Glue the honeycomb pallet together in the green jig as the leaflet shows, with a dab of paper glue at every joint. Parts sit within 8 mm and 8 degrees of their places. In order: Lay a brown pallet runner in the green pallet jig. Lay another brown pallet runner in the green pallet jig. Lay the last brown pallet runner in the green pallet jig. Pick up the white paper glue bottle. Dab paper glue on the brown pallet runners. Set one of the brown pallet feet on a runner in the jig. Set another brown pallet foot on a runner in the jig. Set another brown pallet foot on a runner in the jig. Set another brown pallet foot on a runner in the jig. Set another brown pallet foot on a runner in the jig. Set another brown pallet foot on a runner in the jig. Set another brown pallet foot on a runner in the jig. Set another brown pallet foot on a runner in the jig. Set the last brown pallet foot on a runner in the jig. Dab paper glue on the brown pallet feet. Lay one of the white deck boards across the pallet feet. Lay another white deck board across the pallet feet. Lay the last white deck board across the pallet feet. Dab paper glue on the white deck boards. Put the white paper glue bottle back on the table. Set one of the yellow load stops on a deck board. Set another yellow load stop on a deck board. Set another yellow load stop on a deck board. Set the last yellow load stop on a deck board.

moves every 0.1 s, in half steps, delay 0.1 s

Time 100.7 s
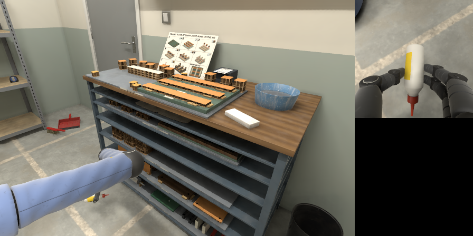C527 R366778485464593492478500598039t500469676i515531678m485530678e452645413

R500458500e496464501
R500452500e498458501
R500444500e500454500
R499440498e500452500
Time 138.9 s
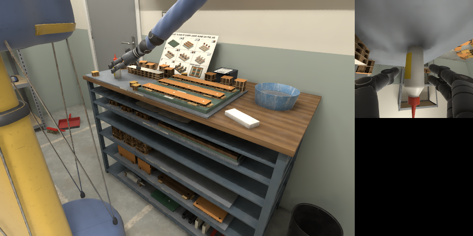C527 R408580565423554535458498409072t500452677i515546678m485546678e541464481

R516480491
R530464484
R542442477
R561434474499500496500
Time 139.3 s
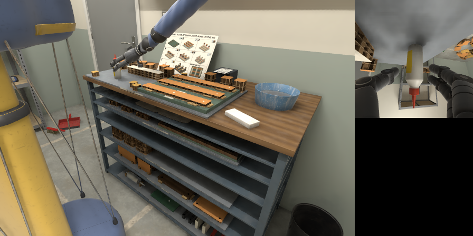C527 R413575563424554535458498409072t500452677i515546678m485546678e544461477

R586446472494500490500e541456415
R606464473490502485500e537458414
R617480470488504481500e531454421
R618490472487504479500e523452435
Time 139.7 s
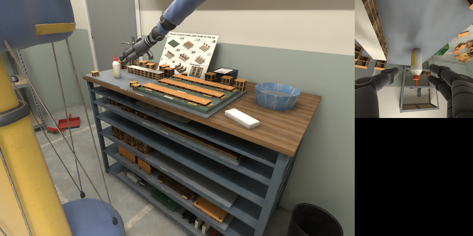C527 R432565557428561534456498410072t500452677i515546678m485546678e552452460

R618496472487504479500e519452441
R618496472486504480500e517470439
R621496473485504478500e515486434
R622496471487504477500e513486441
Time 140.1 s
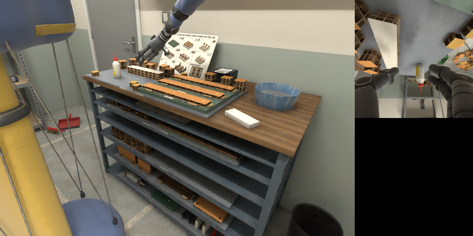C527 R458565552439573530453497412072t500452677i515546678m485546678e557443446

R617498470487504477500e508478456
R618496472487504479500e506474461
R619496474485506478500e503476471
R621498473485506478500e506484472
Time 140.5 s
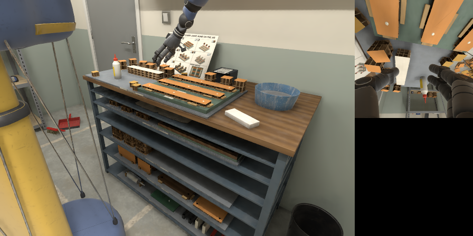C527 R483565546451583526449497414072t500452677i515546678m485546678e559439434

R621496473487504477500e502482478
R622498471487504477500e500484483
R621496473487506477500
R621496473487506477500e501500487
